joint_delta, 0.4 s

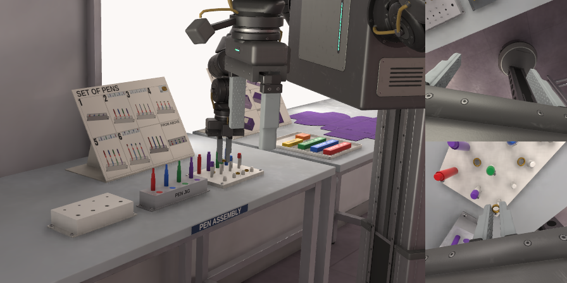R joints 56 98 -118 115 -30 -18 12, 146 -573 941, 0 0 -100, -99 11 0, 12. L joints -31 134 26 119 -60 25 148, 434 413 1271, 0 0 -100, 0 -100 0, 110. Torso joints 936. Base. Camera 730 1198 1465, -29 -93 -25, -96 29 3

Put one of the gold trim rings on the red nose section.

R548454635566294479653488 B500500500
